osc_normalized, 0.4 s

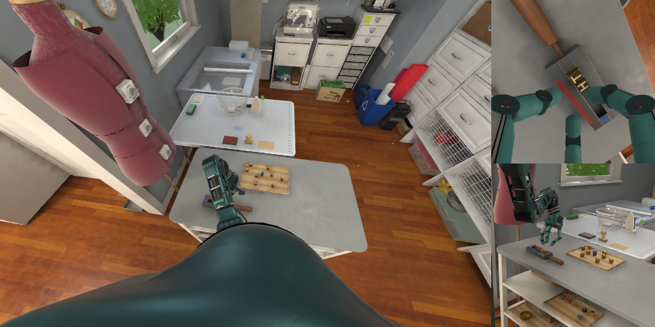R 429 159 819, -20 14 -97, -39 90 21, 32, tips 0 -24 152, 22 13 153, -20 12 152. Base. Camera 102 10 1584, 57 8 -82, 14 -99 0

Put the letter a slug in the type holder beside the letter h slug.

[0.096, -0.084, 0.055, 0.149, -0.165, -0.378, 0.57, 0.000, 0.000, 0.000, 0.000, 0.000, 0.000, 0.000, 0.000, 0.000, 0.000, 0.000, 0.000]
